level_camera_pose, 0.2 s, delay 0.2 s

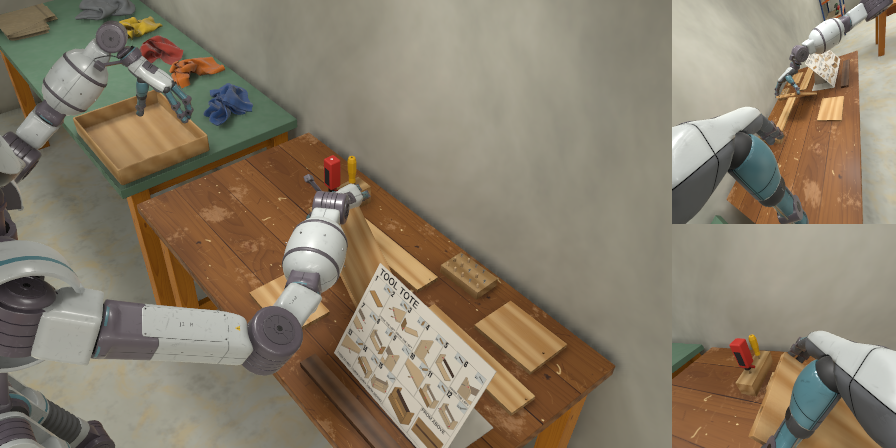R -25 1264 1521, -36 78 51, 81 -1 59, 119, tips 22 -24 145, 30 141 146, 5 141 149. L -525 1058 1709, 0 100 0, -98 0 22, 119, tips 21 14 152, 30 -130 154, 6 -130 154. Base. Camera 1500, -1 66 75, 100 1 0
R494816630464578551581499559119t500500500i500500500m500500500 L369765677500600500402500522119t500500500i500500500m500500500 B500500500

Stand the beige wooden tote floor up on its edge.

R500808622457567560581500559119t500515505i500493503m500489502
